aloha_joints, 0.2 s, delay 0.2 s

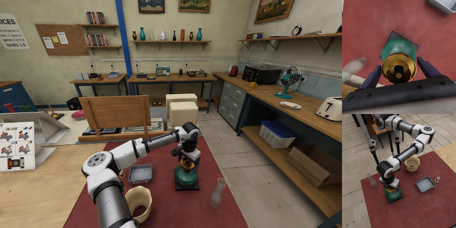R joints -37 87 87 110 -88 -94 159, 690 -145 952, 0 0 -100, 79 62 0, 94. Torso joints 690. Base. Camera 260 -10 1508, 87 -10 -49, -11 -99 0
[-0.642, 1.517, 1.520, 1.913, -1.535, -1.638, 2.777, 0.86, 0.690, 0.000, 0.000, 0.000]

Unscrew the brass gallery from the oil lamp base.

[-0.638, 1.516, 1.521, 1.912, -1.534, -1.638, 2.779, 0.50, 0.690, 0.000, 0.000, 0.000]
